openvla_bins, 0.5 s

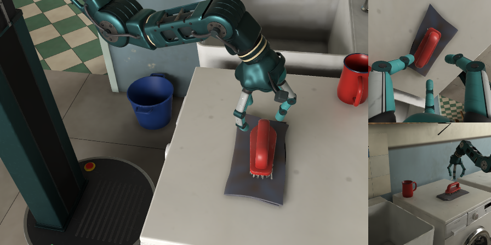R 159 -21 931, 8 71 70, -97 -10 20, 74, tips 0 -46 152, 39 23 152, -39 23 152. Camera 807, -7 -71 -70

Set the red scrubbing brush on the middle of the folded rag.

89 103 130 128 128 128 129 128 128 128 128 128 128 128 128 128
